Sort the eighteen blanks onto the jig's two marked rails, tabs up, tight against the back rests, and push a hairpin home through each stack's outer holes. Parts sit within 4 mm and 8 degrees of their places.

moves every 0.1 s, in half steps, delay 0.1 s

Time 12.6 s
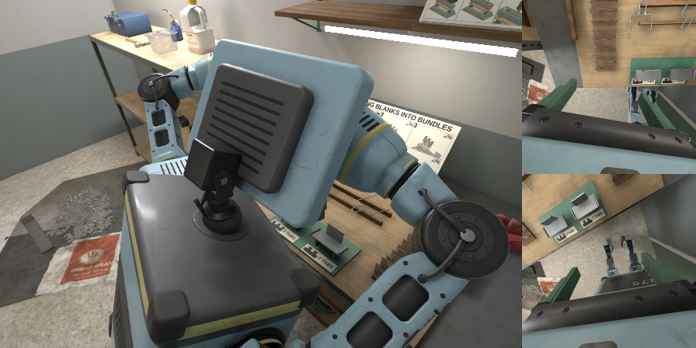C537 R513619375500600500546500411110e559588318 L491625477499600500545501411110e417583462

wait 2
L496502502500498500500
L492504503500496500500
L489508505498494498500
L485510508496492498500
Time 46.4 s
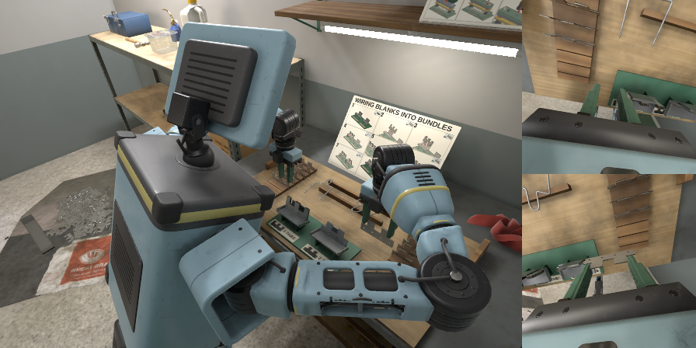C537 R558663395494600495567500426064e566618323 L504670467496600497566500425032e442617514

R419496544497500504500 L481508579505500495500
R418502542497500506500 L483512577503500496500
R434524538 L486524568
R451550532 L487540556502498500500
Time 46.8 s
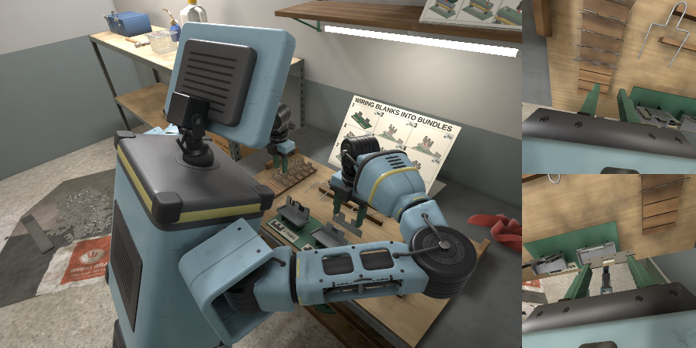C537 R541663404491599492567500426064e566617336 L500672484500600499566499425032e430620518

R476560519 L492550535
R495552509 L498546514e492514503
R502532502e500510502 L500532502e500506500
R502514500 L500514500
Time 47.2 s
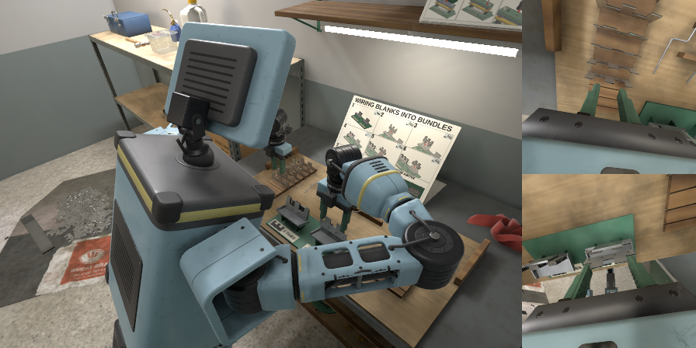C537 R536674408490599491567500426064e567623339 L498682490499600499566500425032e428624519

R502502502
hold
hold
hold
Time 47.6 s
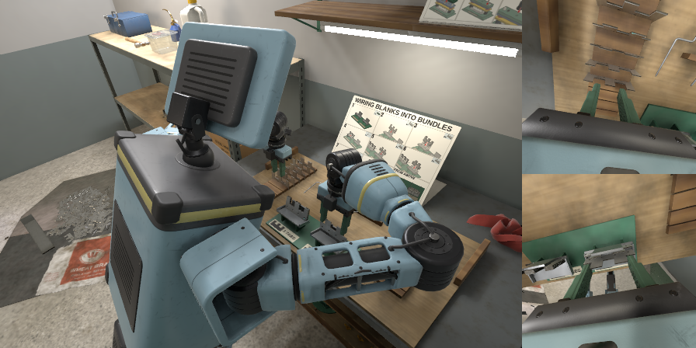C537 R537675408490599492567501426064e566622339 L498683490499600500566500425032e428624519

hold
R500512500 L500516500
R500522498 L500532500500502498500
R500522498 L500530500
R500512500 L500518500
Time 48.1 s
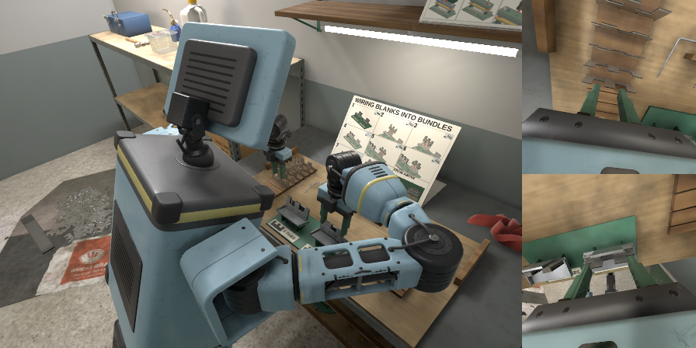C537 R537678408490599492567501426064e567624339 L498687490500600499566500424032e427626519

hold
hold
hold
R500500500500500500514 L500500500500500500468
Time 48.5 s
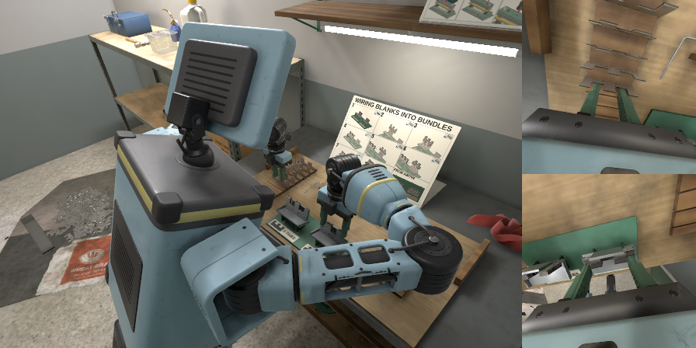C537 R537679408490599492567501426064e567624339 L499689490500600499566499424032e427626519

R500500500500500500507
hold
hold
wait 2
R500490500 L500492500
